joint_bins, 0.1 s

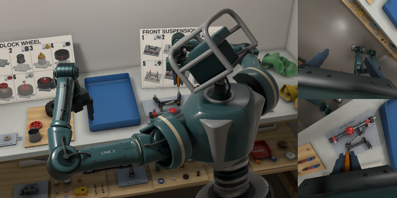R joints 81 45 -71 97 -95 102 91, 483 -225 153, 0 0 -100, 65 76 0, 21. L joints 128 78 -96 112 111 -115 39, 339 372 308, 0 0 -100, 0 -100 0, 110. Torso joints 405. Base. Camera -733 849 1213, 65 -49 -58, -61 -79 -3

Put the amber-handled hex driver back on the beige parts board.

130 130 129 128 130 130 120 37 128 128 128 128 128 128 128 255 128 128 128 128
